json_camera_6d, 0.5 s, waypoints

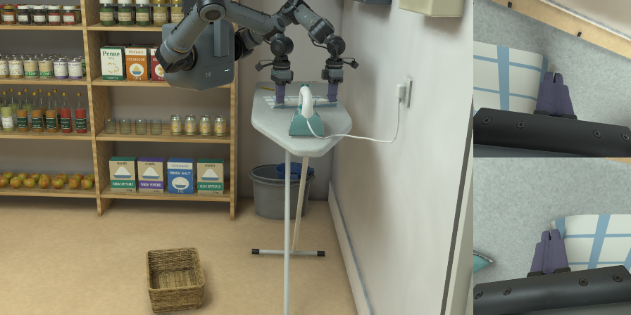R 170 -226 2124, -1 94 34, -29 -33 90, 2. L 379 -235 2148, -1 94 34, 12 34 -93, 2. Base. Camera 1383, 1 -95 -32
{"right": {"position": [0.170, -0.226, 2.124], "rotation": [-0.957, 0.090, -0.274, -0.288, -0.331, 0.898], "gripper": 0.002}, "left": {"position": [0.379, -0.235, 2.148], "rotation": [0.993, -0.031, 0.113, 0.117, 0.341, -0.933], "gripper": 0.002}, "base": [0.000, 0.000, 0.000]}

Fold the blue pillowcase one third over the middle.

{"right": {"position": [0.165, -0.270, 2.154], "rotation": [-0.957, 0.090, -0.274, -0.288, -0.332, 0.898], "gripper": 0.000}, "left": {"position": [0.374, -0.279, 2.178], "rotation": [0.993, -0.029, 0.113, 0.116, 0.343, -0.932], "gripper": 0.000}, "base": [0.000, 0.000, 0.000]}
